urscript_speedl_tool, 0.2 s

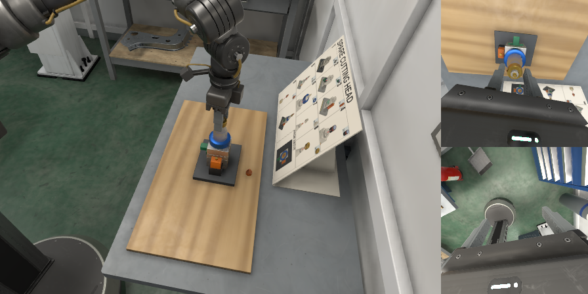R -355 412 -127, 0 100 0, -35 0 -94, 110. L 27 530 556, 0 100 0, 31 0 95, 39. Camera 719, 3 75 66, 100 -5 0

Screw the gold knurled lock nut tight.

speedl(in_tool([0.000, 0.000, 0.000, 0.00, 0.00, 0.00]), a=5) # right
rq_move(0) # right
speedl(in_tool([0.000, 0.000, -0.003, 0.00, 0.00, -0.03]), a=5) # left
rq_move(204) # left
